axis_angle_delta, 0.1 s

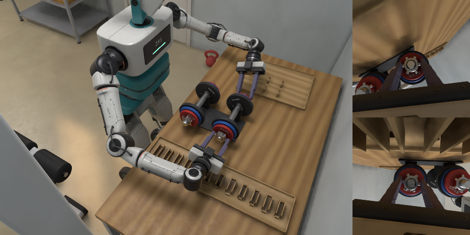R 538 -162 85, -4 97 -26, -99 -1 11, 55. L 534 117 87, 20 -85 -49, 93 0 38, 55. Base. Camera 737 -811 988, -35 55 -76, 86 52 -1

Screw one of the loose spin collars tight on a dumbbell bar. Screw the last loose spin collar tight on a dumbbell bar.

right position: 0.0 0.1 -0.1; rotation: -0.02 1.00 0.00 8.1; gripper: 4.5
left position: -0.1 0.0 0.0; rotation: -0.03 -1.00 0.00 8.3; gripper: 4.6
base: 0.0 0.0 0.0
